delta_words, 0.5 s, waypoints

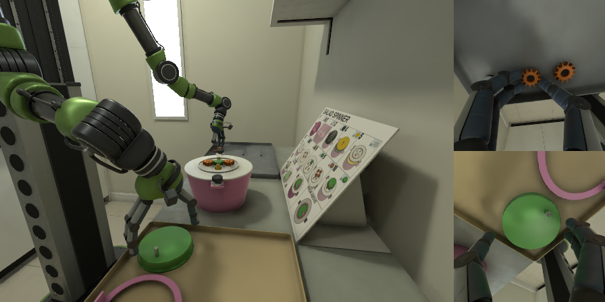R -130 286 365, 0 100 0, -81 0 -59, 116, tips 0 -67 145, 12 66 147, -12 66 147. L -51 315 1123, 1 100 1, -41 1 -91, 24, tips 0 24 145, 12 -20 147, -12 -13 147. Base. Camera 336, 0 29 96, 100 1 0

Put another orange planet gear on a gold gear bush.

R right 0 tipaway 0 close 1t500500500i500500500m500500501 L up 13 tipaway 0 close 15t500495499i500504499m500503499 B500500500
